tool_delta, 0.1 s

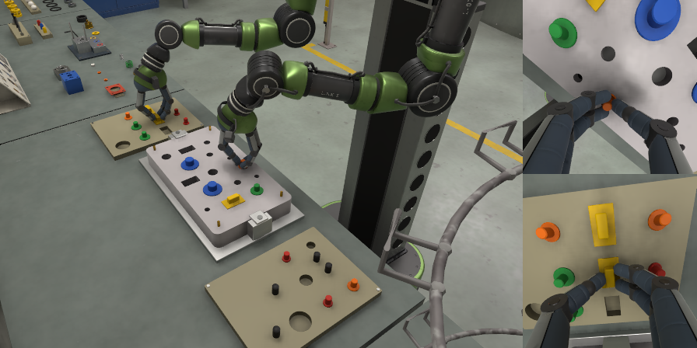R -304 647 1060, 0 100 0, 83 0 56, 9, tips 0 -13 146, 12 13 146, -12 13 147. L -45 612 796, 6 100 -2, -96 7 27, 0, tips 0 10 145, 12 -7 146, -12 -8 145. Base. Camera 668, 0 64 77, 100 0 0

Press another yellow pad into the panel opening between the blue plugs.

R500500500500500500491t500504499i500499500m500498499 L500499510500500500501t500497499i500501500m500501501 B500500500
